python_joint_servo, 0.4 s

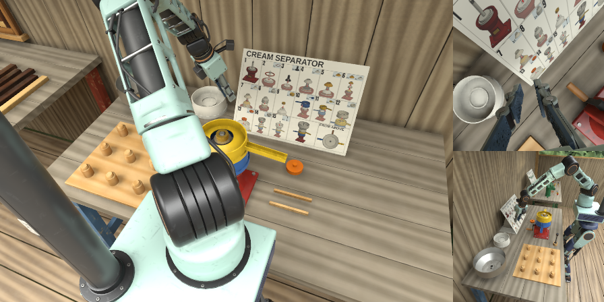R joints -47 53 -28 86 3 35 62, 611 206 170, 30 -22 -93, -56 -83 2, 24. Torso joints 408. Base. Camera -175 -155 815, 61 30 -73, 37 -92 -7
arm.servo_j([-0.814, 0.931, -0.485, 1.503, 0.057, 0.615, 1.090])
arm.gripper.move(0.024)
torso.move(0.408)
base.move(0.000, 0.000, 0.000)

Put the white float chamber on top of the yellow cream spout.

arm.servo_j([-0.673, 1.112, -0.336, 1.213, 0.025, 0.587, 0.857])
